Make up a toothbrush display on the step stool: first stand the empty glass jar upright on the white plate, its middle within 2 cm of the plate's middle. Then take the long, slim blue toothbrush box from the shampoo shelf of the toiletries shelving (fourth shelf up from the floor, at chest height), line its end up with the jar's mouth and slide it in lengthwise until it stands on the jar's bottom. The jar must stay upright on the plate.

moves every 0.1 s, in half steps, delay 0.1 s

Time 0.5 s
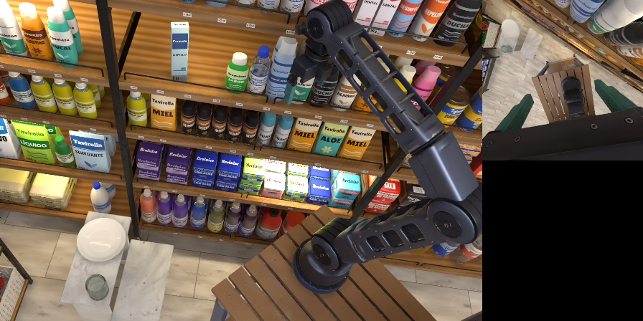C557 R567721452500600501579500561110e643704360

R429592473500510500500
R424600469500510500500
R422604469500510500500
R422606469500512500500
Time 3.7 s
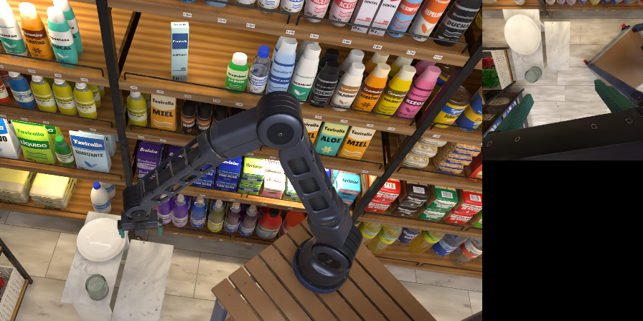C557 R458866409501600500599499511110e550720426

R422604469501512503500
R421604470501512503500
R421604470499512502500e401586487
R419604472500512500500e404592486
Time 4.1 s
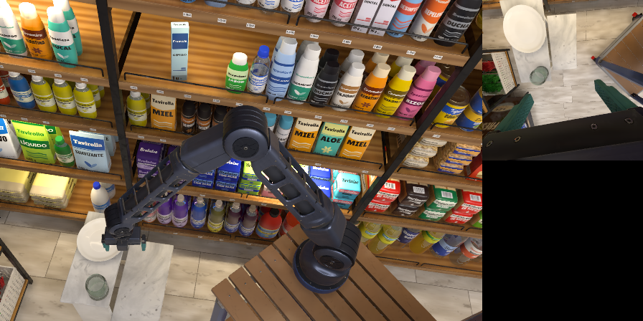C557 R445884403501600501600499504110e531733424

R419604470500510500500e407596483
R419606470499512502500e411598476
R422608469499510502500e416600473
R423610471501512503500e419604470
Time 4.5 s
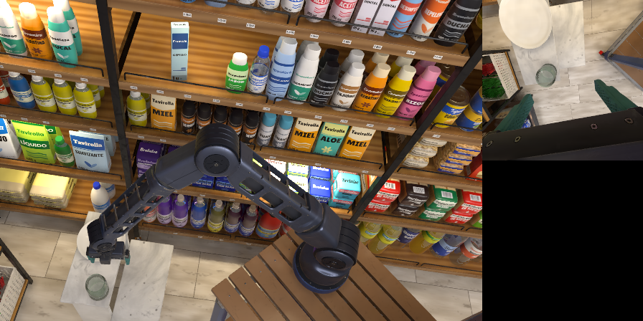C557 R431902398501600500600499497110e514750421

R429610473502510501500
R435608475502510501500
R447608481
R461606485499506502500
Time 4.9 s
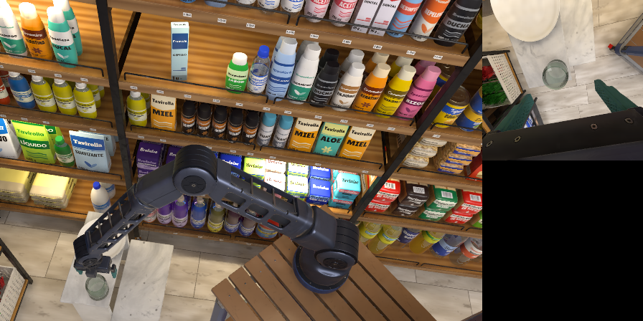C557 R419922393501600501600499491110e500768416

R473594491
R487576496
R495550496
R498526499
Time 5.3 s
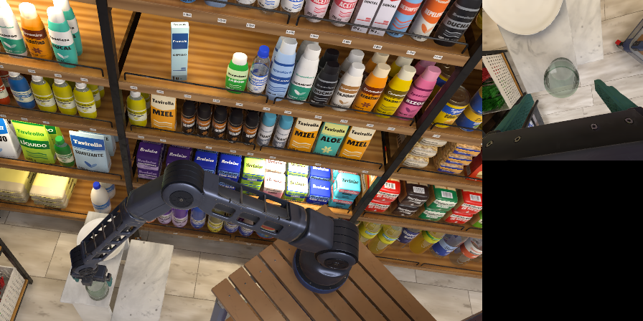C557 R414937391501600500599499489110e493783413

hold
hold
hold
R501522504e495518509
R501548509
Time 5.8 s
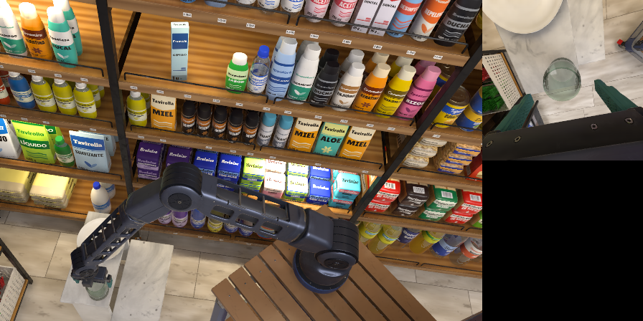C557 R414939391500600500599500489110e492785412

R503574511
R501582504
R499574502
R502560501
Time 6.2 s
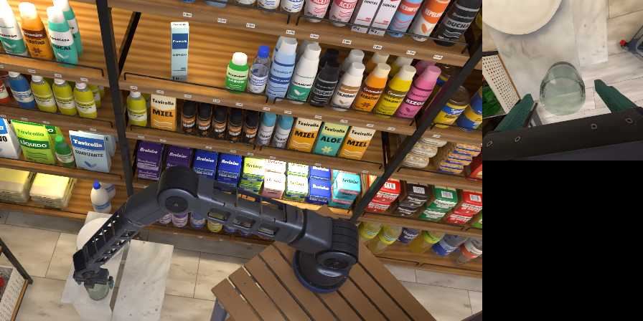C557 R414950393501600500599499489110e489793413

R502536501
R501518498
hold
R500500500500500500460
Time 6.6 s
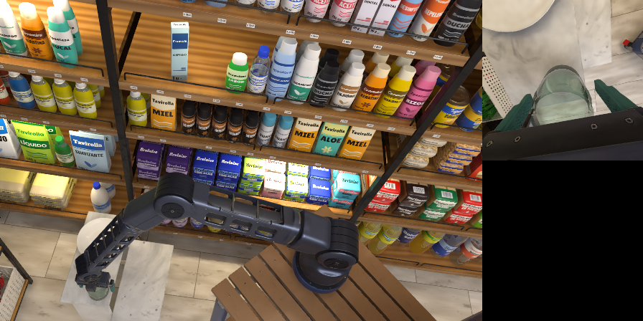C557 R414958393501600500599500489110e487800412

R500498500500500500460
R500498500500500500460
hold
R500500500500500500472
